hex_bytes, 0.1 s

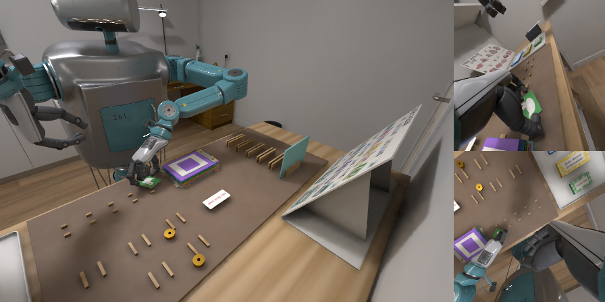R -335 219 433, 42 50 76, -28 87 -41, 12, tips 15 33 124, 21 61 125, 4 60 126. L -237 414 494, -7 98 -19, 31 20 93, 35, tips 15 -12 111, 15 -82 111, 6 -44 74. Base. Camera 1230, 2 52 86, 100 -4 0

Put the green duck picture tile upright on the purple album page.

800800800800800800E0680080080080080080080080080080680580E800800800A1B800800800800800800800800800800800800
